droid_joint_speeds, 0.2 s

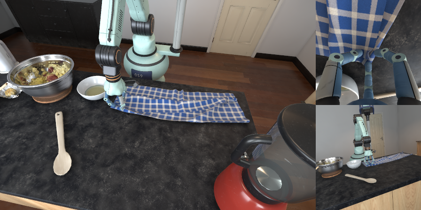R joints 1 25 109 0 38 14, 459 -11 29, 1 0 -100, 96 -26 1, 32, tips 0 -24 146, 21 12 146, -21 12 146. Torso joints 292. Camera 944 243 570, -69 -9 -72, -17 99 3

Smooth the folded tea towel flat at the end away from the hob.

[0.01, 0.00, 0.00, 0.00, 0.00, -0.01, 0.77, 0.000, 0.000, 0.000, 0.000, 0.000, 0.000, 0.000, 0.000, 0.000, 0.000]
